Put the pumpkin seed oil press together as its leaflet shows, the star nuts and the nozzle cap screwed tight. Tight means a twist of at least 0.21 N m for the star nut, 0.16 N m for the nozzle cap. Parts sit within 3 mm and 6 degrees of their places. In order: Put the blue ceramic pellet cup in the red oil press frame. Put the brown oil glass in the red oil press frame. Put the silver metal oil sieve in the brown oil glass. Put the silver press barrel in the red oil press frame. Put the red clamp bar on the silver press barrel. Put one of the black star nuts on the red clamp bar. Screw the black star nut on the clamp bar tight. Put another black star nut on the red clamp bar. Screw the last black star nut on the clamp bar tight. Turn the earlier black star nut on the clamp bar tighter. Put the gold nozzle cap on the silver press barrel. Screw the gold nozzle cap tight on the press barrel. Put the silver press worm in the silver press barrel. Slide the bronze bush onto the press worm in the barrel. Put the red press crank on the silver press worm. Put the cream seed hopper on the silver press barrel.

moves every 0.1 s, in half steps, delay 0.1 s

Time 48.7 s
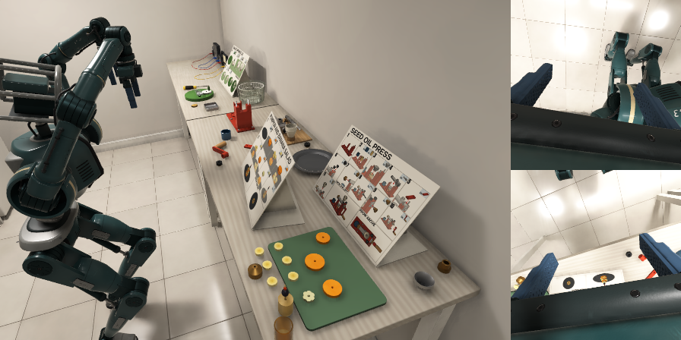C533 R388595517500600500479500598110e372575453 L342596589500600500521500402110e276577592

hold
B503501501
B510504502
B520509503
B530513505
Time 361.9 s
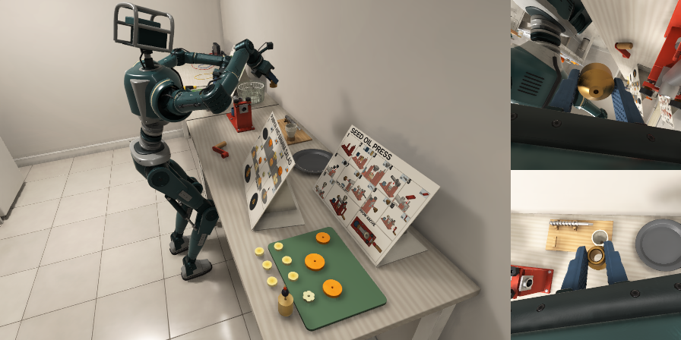C533 R516608595555574538556500417022e462591508 L438644685475546415596523483044e377609733

L520502520483474518500e492538503
Re500498500 L522500519483476518500e491540502
L522506519483476518500
L523512518483476518500e494536499
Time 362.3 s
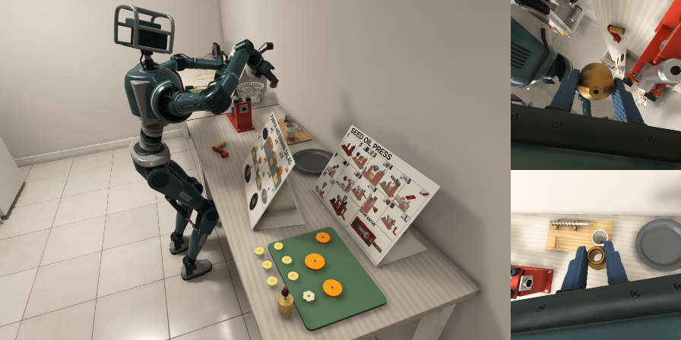C533 R516608595555574538556500417022e462592508 L443644690487532406594535498044e375617734

L526520515484476519500
L530526513483476518500
L533530511483476518500
L533536511482474519500
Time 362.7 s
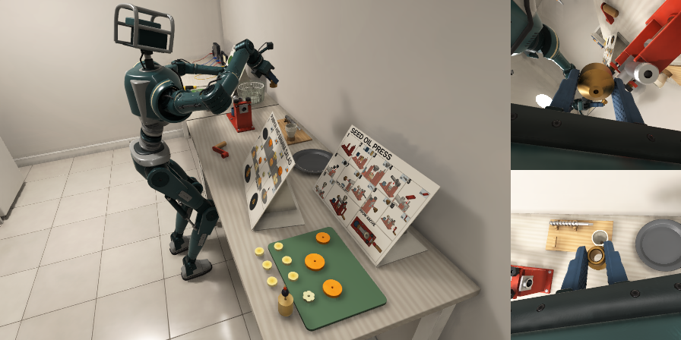C533 R516608595555574538556500417022e462592508 L449649694503517401586550511044e375625733

L532536509483474518500
L530536510484476519500
L531534512483476518500
L526528508487480512500
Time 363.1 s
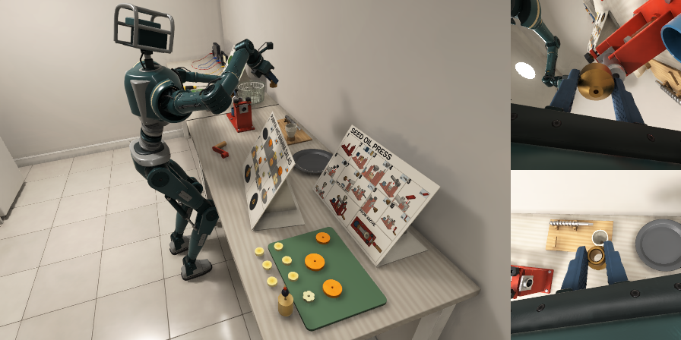C533 R516608595555574538556500417022e462592508 L456657696520505402575564519044e374636731

L519520506492486509500
L511508502495494506500
L503502500
hold
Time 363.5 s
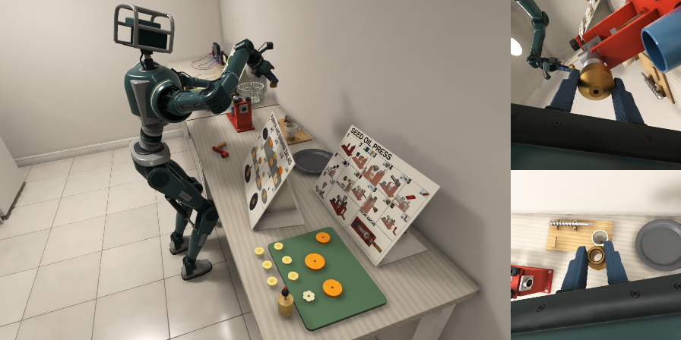C533 R516608595555574538556500417022e462592508 L461661698530500405567571521044e374642729

hold
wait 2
L499498498
L499496498
hold
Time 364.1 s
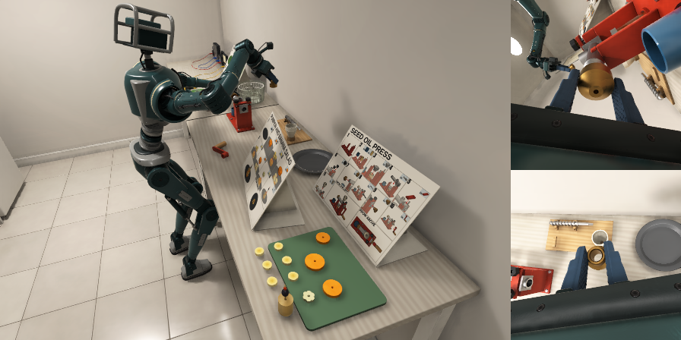C533 R516608595555574538556500417022e462592508 L460661697530500405567571521044e374642729

hold
hold
L500500497499500506500
L501500494497500512500e498506494
L501498492493498520500
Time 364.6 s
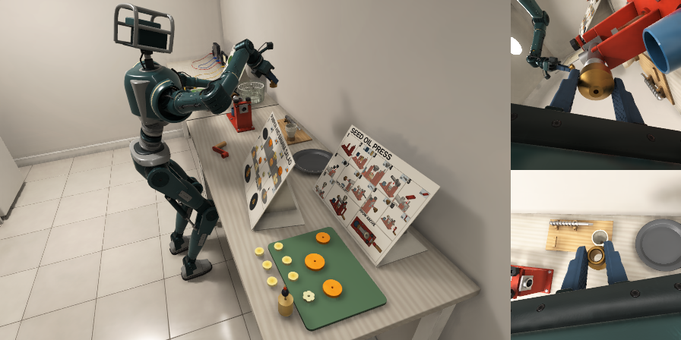C533 R516608595555574538556500417022e462592508 L461661697530500405566572521044e374642729

L503498490490498527500e496512495
L503500490491500529500
L503498490490500527500e501514494
L501496492489500528500
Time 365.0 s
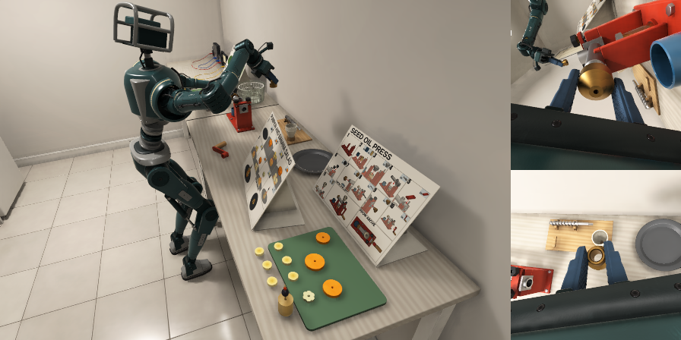C533 R516608595555574538556500417022e462592508 L461661696531500405553583517044e373644728

L501498492490500527500e498514494
L502498493494500522500
L502498493495500516500e499508496
hold
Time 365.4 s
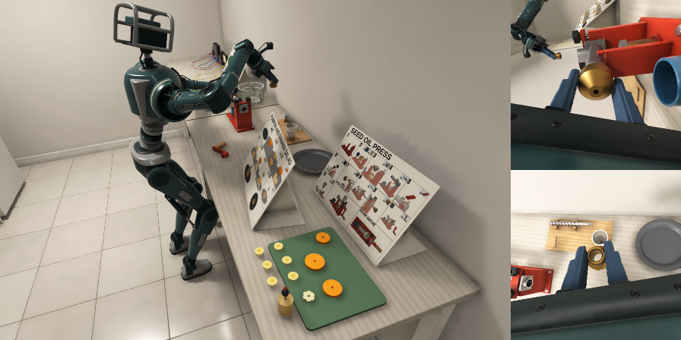C533 R516608595555574538556500417022e462592508 L461661693531500405533594511044e373646727

L499500498
L498500501500500500500
hold
hold
hold
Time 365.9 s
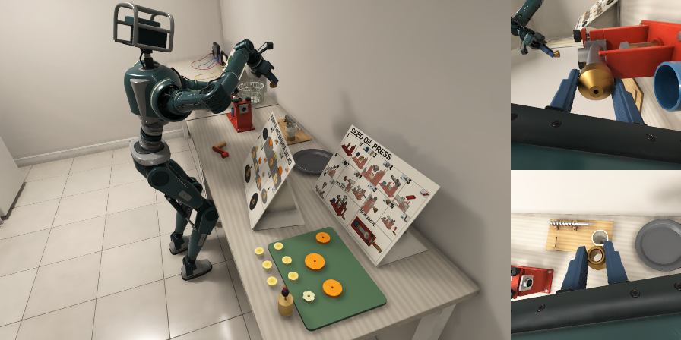C533 R516608595555574538556500417022e462592508 L461661693531500405530595510044e373647726

L500498497
Le499510496
L501500494
L502500493
L502500493
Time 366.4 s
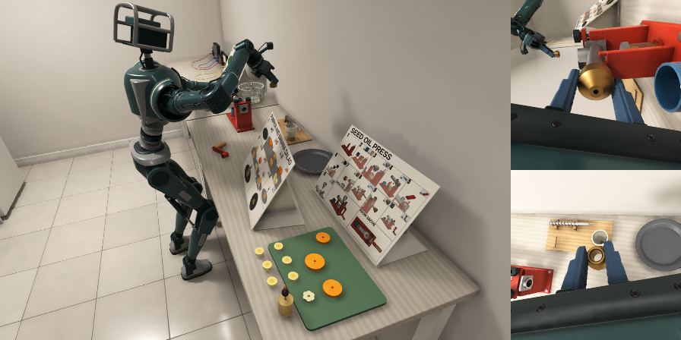C533 R516608595555574538556500417022e462592508 L462661692531500405530595510044e373648726

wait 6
L498500501
hold
hold
hold
L499500498
L500500497
L501500494
hold
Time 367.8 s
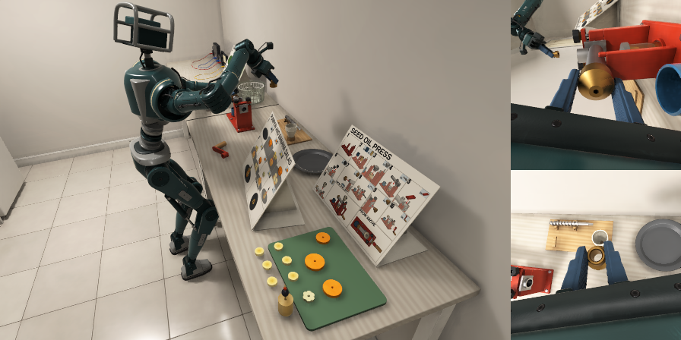C533 R516608595555574538556500417022e462592508 L462661692531500405530595510044e373648726

hold
L501500494
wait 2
L500500493503500488500
L500500493508500474500e500514493
L500500493513502460500e501526484
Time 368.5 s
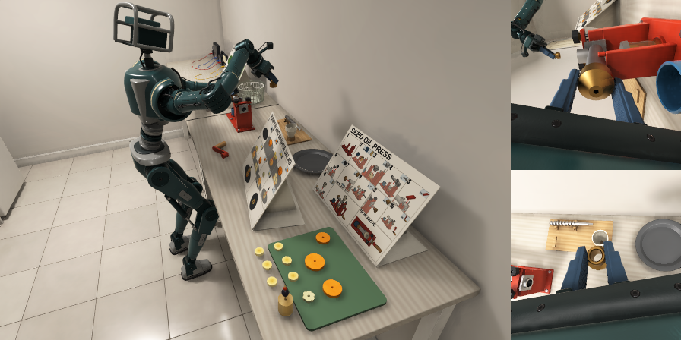C533 R516608595555574538556500417022e462592508 L462661692531500405536593512044e373649725

L501500492516502448500
L501500492518500444500
L501500492518500444500
L501502492519502441500
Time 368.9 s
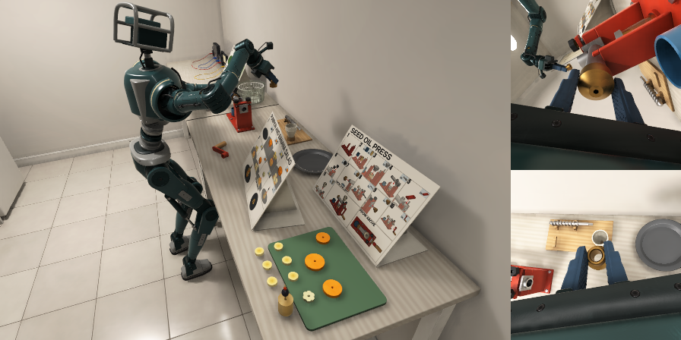C533 R516608595555574538556500417022e462592508 L462661691531500405567571522044e373653723

L502502493519502441500
L502502493518500444500
L502502493517500442500
L502502493519502441500
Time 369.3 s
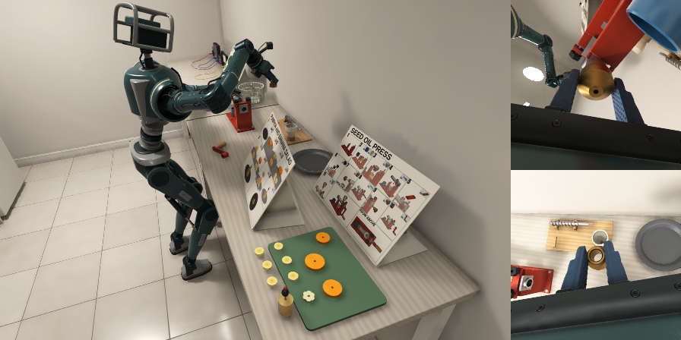C533 R516608595555574538556500417022e462592508 L462661691531500405590532530044e373656721

L502502493520502443500
L504502495518500444500
L504502495519500441500
L504502495519500441500
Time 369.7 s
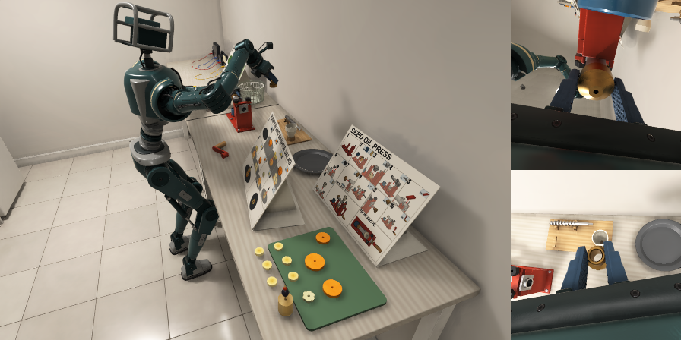C533 R516608595555574538556500417022e462592508 L462661691531500405594487531044e374658719

L504500495518500447500e504504495
L504502495515500456500
L504502495512500466500
L504502495506500481500
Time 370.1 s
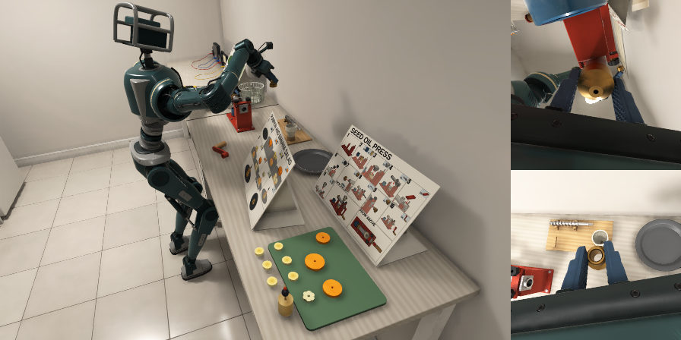C533 R516608595555574538556500417022e462592508 L462660691531500405583450527044e374659718

hold
hold
L504502495504500489500
L504502495508500474500
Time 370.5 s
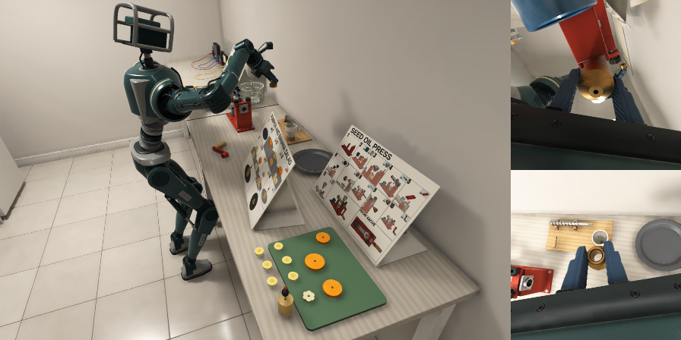C533 R516608595555574538556500417022e462592508 L462660691531500405580446526044e375660717

L505502496515500459500
L505502496517500450500
L505502496518500444500
L505502496520500443500
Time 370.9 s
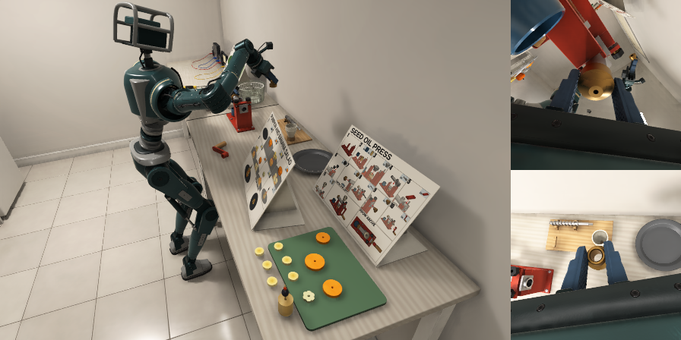C533 R516608595555574538556500417022e462592508 L462660691531500405557420518044e375661716

L505500496520498443500
L505500496519498441500
L505500496519500441500e504504495
L505500496517500442500
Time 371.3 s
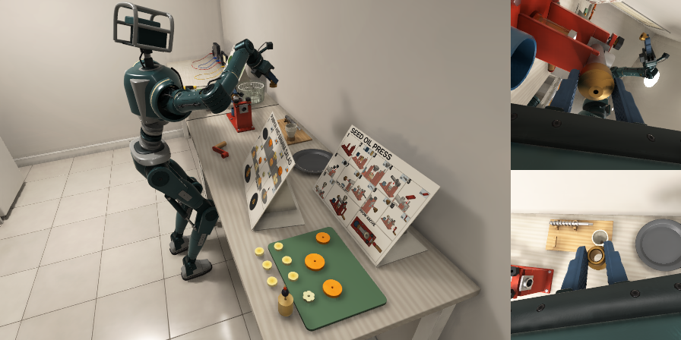C533 R516608595555574538556500417022e462592508 L462660691531500405522403507044e376663714

L505500496517500442500
L505498496517498442500
L505498496517498442500
L505498496519500441500
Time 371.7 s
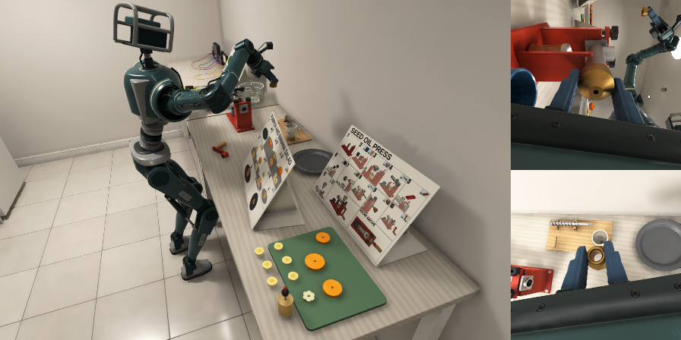C533 R516608595555574538556500417022e462592508 L462660691531500405474404491044e377664712

L505498496519500441500
L505498496517500445500
L505496496514500455500
L505496496509498466500
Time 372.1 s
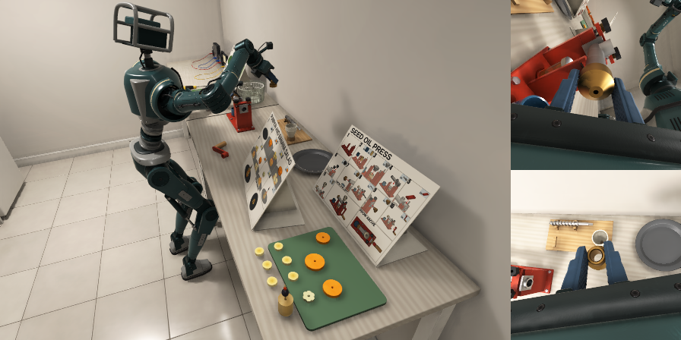C533 R516608595555574538556500417022e462592508 L462661691530501405438424480044e378666710

L505496496503498480500
L505496496500500493500
hold
hold
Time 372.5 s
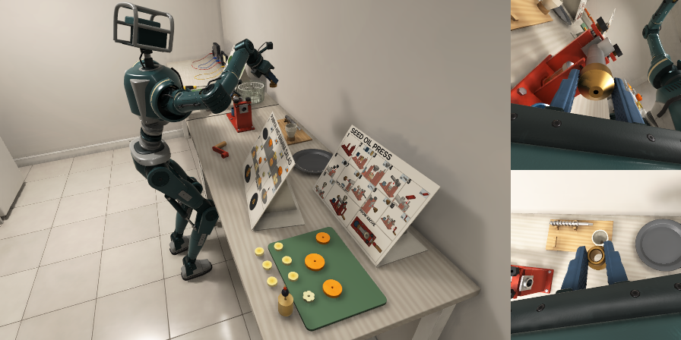C533 R516608595555574538556500417022e462592508 L462661691531500405430433477044e378666709

L503496498504500485500
L503498498509500471500
L505496496512500456500
L505496496517500442500e504502495
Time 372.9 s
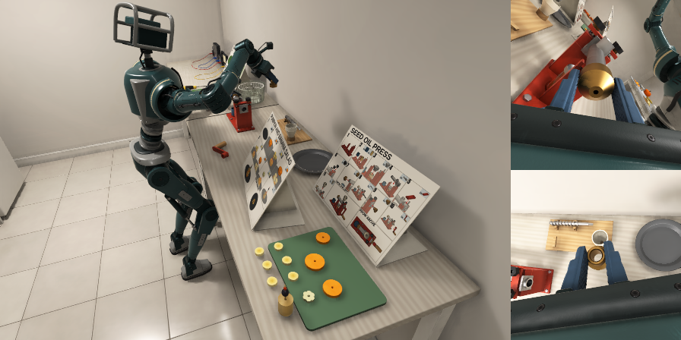C533 R516608595555574538556500417022e462592508 L462661691531501405421445474044e379667709

L502496496519500436500
L502496496519500436500
L502496496518500437500
L502496496518500437500
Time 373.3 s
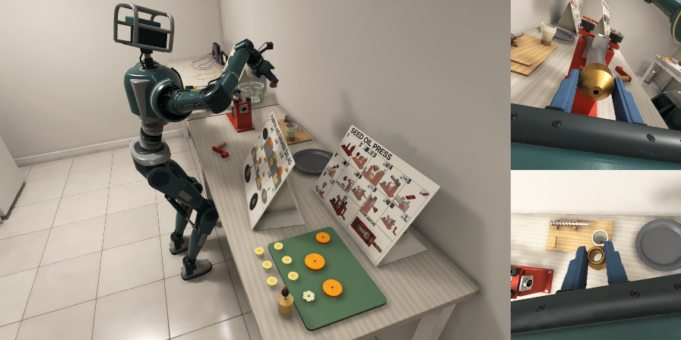C533 R516608595555574538556500417022e462592508 L462661691531501405405491469044e379667708

L502498496519500436500
L500498497519500436500
L499498496521500437500
L499498496521500437500
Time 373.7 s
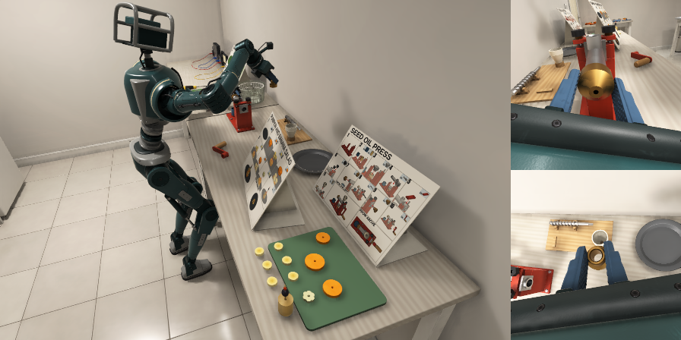C533 R516608595555574538556500417022e462592508 L462661691531500405413540472044e381669706

L499498496519500438500
L499498496519502438500
L499498496515502449500
L499498496511500464500e500500500
